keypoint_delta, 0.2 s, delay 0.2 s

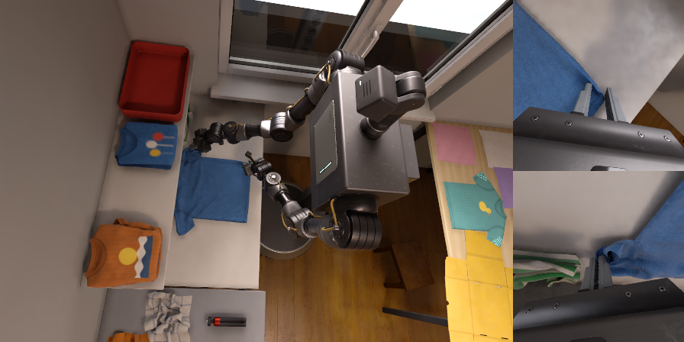R -127 1407 616, -58 82 -2, 27 17 -95, 4. L 156 1416 545, -28 83 48, 87 0 50, 25. Base. Camera 1434, 13 93 33, 99 -14 0

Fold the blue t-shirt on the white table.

R500500500501501496499499504 L497501499497500498505500502 B500500500
